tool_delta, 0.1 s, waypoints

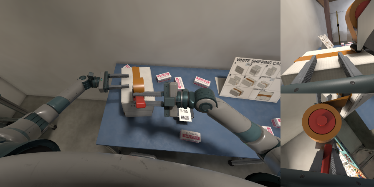R -15 459 263, -94 27 19, 5 69 -72, 22. L -82 616 478, 100 2 7, 7 0 -100, 70. Base. Head 8 58. Camera 1627, 0 85 53, 100 0 0

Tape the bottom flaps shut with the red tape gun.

R490515496501499497490 L493500500500498500500
